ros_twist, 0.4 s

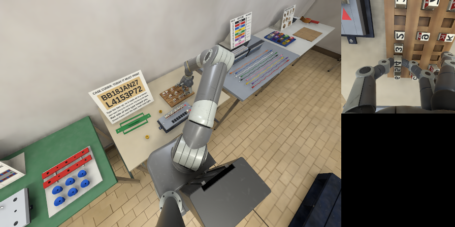R 578 -376 62, 1 0 -100, 99 12 1, 15, tips 0 -21 175, 30 113 167, 0 17 177, -30 113 166. Base. Camera 0 122 872, 46 -26 -85, -50 -87 0

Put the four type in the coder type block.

twist: {linear: {x: -0.094, y: 0.064, z: 0.120}, angular: {x: 0.00, y: 0.00, z: 0.00}}
gripper: {position: 0.000}
thumb: {thumb_x: 0.000, thumb_y: 0.000, thumb_z: 0.000}
index: {index_x: 0.000, index_y: -0.020, index_z: 0.012}
middle: {middle_x: 0.000, middle_y: 0.000, middle_z: 0.000}
ring: {ring_x: 0.000, ring_y: -0.022, ring_z: 0.012}
cmd_vel: {linear: {x: 0.000, y: 0.000}, angular: {z: 0.000}}
